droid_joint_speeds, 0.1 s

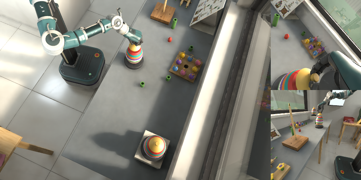R joints 56 57 -74 107 37 -54 50, 567 -182 1021, 7 -1 -100, 98 19 6, 12, tips 14 29 124, 23 56 125, 7 57 126, -10 43 56, -22 42 50. Torso joints 867. Base. Camera 699 -900 2061, -5 37 -93, 97 23 4

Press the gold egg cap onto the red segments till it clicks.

[-0.02, -0.08, -0.03, -0.01, -0.17, -0.13, 0.03, 1.00, 0.000, 0.000, 0.000, 0.000, 0.000, 0.000, 0.000, 0.000, 0.000, 0.000, 0.000, 0.000, 0.000, 0.000, 0.000, 0.000, 0.000, 0.000, 0.00]
